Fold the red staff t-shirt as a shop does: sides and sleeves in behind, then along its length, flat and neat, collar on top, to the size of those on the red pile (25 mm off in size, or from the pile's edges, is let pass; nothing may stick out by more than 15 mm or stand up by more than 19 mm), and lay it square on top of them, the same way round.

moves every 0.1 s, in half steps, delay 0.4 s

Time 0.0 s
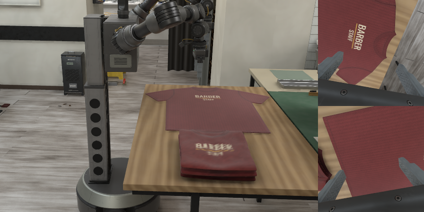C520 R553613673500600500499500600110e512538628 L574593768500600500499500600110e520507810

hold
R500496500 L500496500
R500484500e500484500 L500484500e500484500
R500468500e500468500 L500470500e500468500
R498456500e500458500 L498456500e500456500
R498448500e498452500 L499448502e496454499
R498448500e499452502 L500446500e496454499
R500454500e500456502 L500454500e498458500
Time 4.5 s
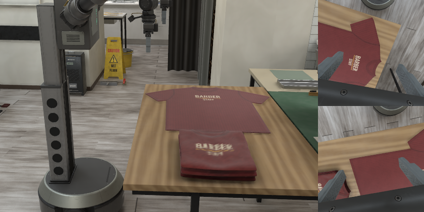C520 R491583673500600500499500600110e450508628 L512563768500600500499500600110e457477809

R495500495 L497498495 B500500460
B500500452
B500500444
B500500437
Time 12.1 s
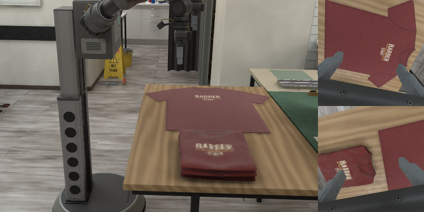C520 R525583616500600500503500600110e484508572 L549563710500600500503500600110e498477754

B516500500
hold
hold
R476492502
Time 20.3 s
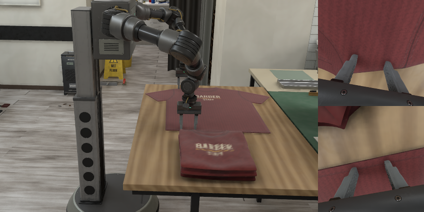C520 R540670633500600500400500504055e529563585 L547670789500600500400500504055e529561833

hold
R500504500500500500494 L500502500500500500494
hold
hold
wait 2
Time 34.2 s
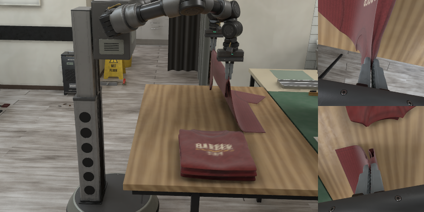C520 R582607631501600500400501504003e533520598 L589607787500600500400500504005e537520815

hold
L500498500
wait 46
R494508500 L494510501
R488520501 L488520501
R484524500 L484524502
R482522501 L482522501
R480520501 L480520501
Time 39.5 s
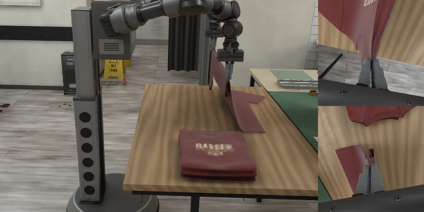C520 R582607631501600500400501504003e533520598 L589607787500600500400500504005e537520815

R478518502 L478518502
R475516500 L476518502
R473516501 L474516502500500498500
R471516501500500498500 L471516501
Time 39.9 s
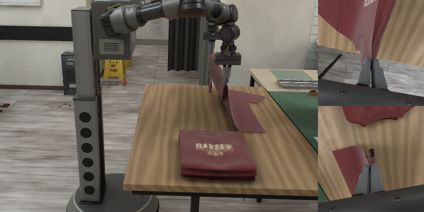C520 R579611631501600500400501504003e532522596 L587611787500600500400500504005e537523818

R471516501 L471514501500500498500
R469516502501500498500 L469514502
R469516502 L469516502500500498500
R469516502500500498500 L469516502500500498500
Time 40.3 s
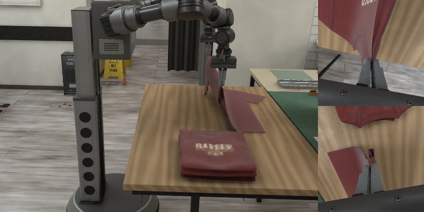C520 R574615631501600500400501504003e531524593 L582615788501600500400501504005e535525822

R471516501500500498500 L470516503500500498500
R471518501500500498500 L472518503500500498500
R471520501500500498500e496506491 L473522501499500496500
R473522501499500496500 L475522500
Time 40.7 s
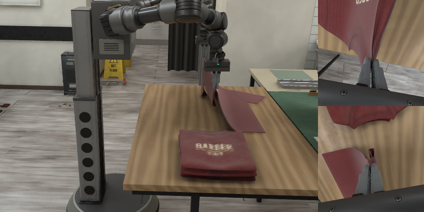C520 R568619631502600500400502505003e529527588 L575619788502600500400502505005e532527826

R475524500 L476524502501500498500
R475526500501500498500 L476526502501500496500
R477528500501500498500 L475526500
R478528502499500496500 L476528502499500496500
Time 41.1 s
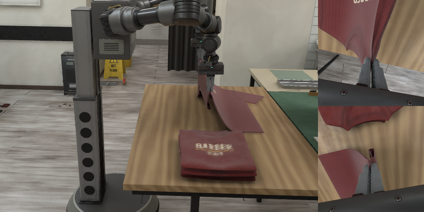C520 R562623632504600500400504505003e528529586 L570623788504600499400504505005e530529830

R480526501499500496500 L478526503499500496500
R486516501 L486516501
hold
hold
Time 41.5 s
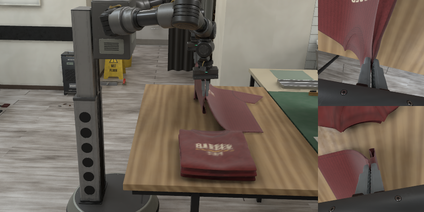C520 R557628632506600500400506505003e527532584 L565628788506600500400506505005e528532833

R500500498 L500500500
hold
hold
hold
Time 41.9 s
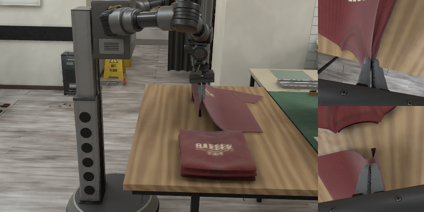C520 R554632632508600500400508505003e527535583 L562632789508600499400508505005e527535835

hold
hold
hold
hold
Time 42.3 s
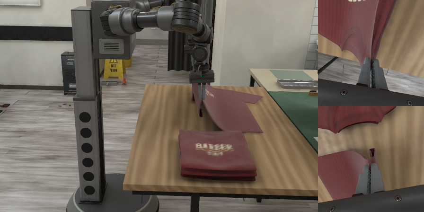C520 R554632632508600500400508505003e527535583 L562632789508600499400508505005e527535835

hold
R492512500499500496500 L490510501500500498500
R482524501 L482524501501500496500
R475528500501500496500 L478530502501500496500
R476526502501500496500 L478528502501500496500
R476528502500500494500 L476526502499500494500
R475528500 L473526501499500494500e494514508
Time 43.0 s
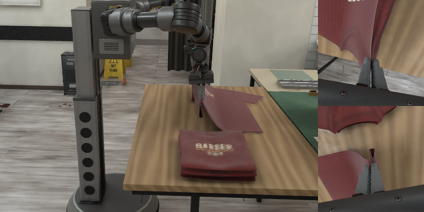C520 R553634632509600499401509505003e527535583 L560634789508600499400509504005e527535835

R473524501499500496500 L474524502499500496500
R473522501499500494500 L475522500499500496500
R471522501500500494500 L471522501500500494500e485528516
R471520501500500494500e500514498 L469520502500500494500e484538518
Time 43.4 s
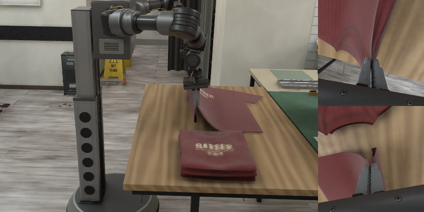C520 R548640632513599500401513505003e527540581 L556640789512599499401512504005e526540837

R469518502499500494500 L469516502500500494500
R469516502499500494500 L470516503499500494500
R469518502501500496500 L469518502499500494500
R469516500501500496500 L468518502500500494500
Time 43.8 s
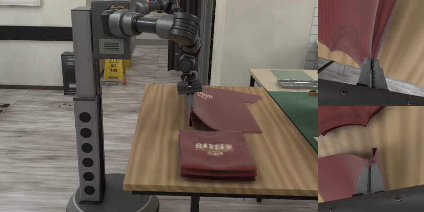C520 R542645632516599500401516505003e526545580 L550645789516599499401516505005e524544839

R469518500499500494500 L469518502500500494500
R471518501499500494500 L471518501500500494500
R472518503500500494500e498532499 L474518502499500494500
R476520502500500494500e490544494 L476520502499500494500
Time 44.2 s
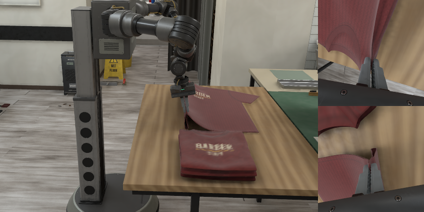C520 R536648633520598499402520505003e526548581 L543648789520598499402520504005e521549843

R477522500499500494500e495544497 L478522502500500494500
R481522499499500494500e498536500 L480522501500500494500
R490514501e500522500 L488514501
R496506501500500498500e502506501
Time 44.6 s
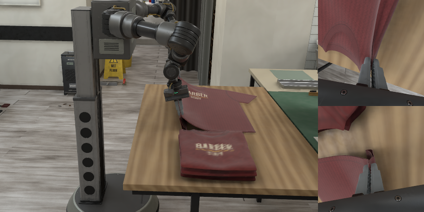C520 R530652633524597499403524505003e526553581 L538652790524597498403524504005e518553845

hold
hold
hold
hold
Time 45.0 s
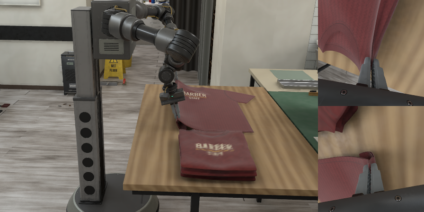C520 R527656633527596499404527504003e525561581 L534656790527596498404527504005e516558846

L500500500
hold
hold
R498502500 L498502500
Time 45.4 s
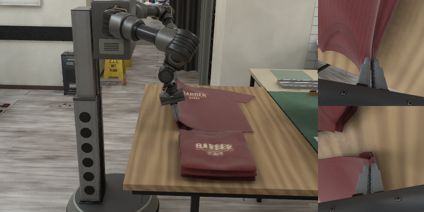C520 R527656633527596499404527504003e526561581 L534656790527596498404527504005e516558846

R494510500501500496500 L492510500501500498500
R488520501500500494500 L488520501500500494500
R484526500500500494500 L484526500
R484528500499500494500 L484528502499500494500
R484526500499500494500 L484526502499500494500
R482524502 L482524502499500494500
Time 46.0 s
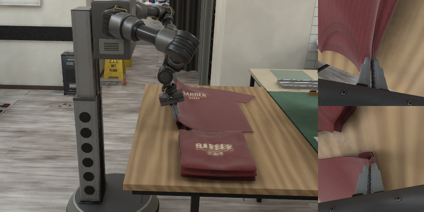C520 R526657633528596499404528504003e525562581 L533658790528596499404528505005e516559846

R480522501501500496500 L482522501499500494500
R480520501501500496500 L481520499
R479518499501500496500 L479518499501500496500
R481516499 L480516501
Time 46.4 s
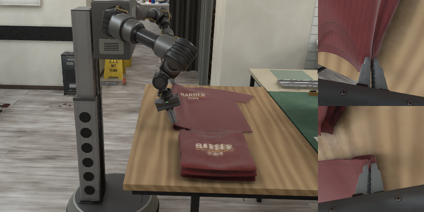C520 R523663633532595498405532504003e524569581 L530663790531595498405531504005e511564848

R488510501500500498500 L488510501
R496504501 L496502501
hold
hold
